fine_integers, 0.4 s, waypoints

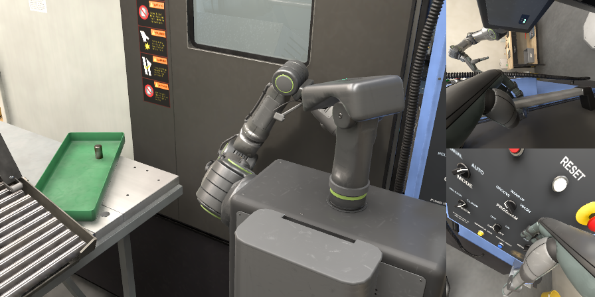R 339 -365 1290, 0 0 -100, 100 0 0, 114, tips 18 -13 147, 25 124 148, 5 125 149, -15 125 145, -33 123 122. L 496 126 1176, 60 -44 -66, 61 80 1, 1, tips 20 -43 146, 25 -69 147, 5 -56 145, -15 -67 145, -33 -69 130. Camera -669 -224 1754, 75 49 -45, 55 -84 0
33866,-36462,128967,-22205,-22210,50,11420,1775,-1265,14698,2509,12408,14843,470,12464,14914,-1493,12508,14473,-3343,12295,12239,49617,12592,117649,7469,21951,-3173,144,1985,-4328,14586,2482,-6909,14706,487,-5595,14471,-1457,-6675,14490,-3276,-6876,13013

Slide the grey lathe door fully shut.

33771,-36467,128983,-22210,-22212,16,11420,1774,-1263,14699,2510,12407,14843,469,12464,14914,-1494,12507,14474,-3344,12294,12240,49201,11608,117845,7402,22078,-3368,37,2232,-7602,13142,2431,-5791,14285,493,-5622,14471,-1458,-6669,14492,-3273,-6682,12981
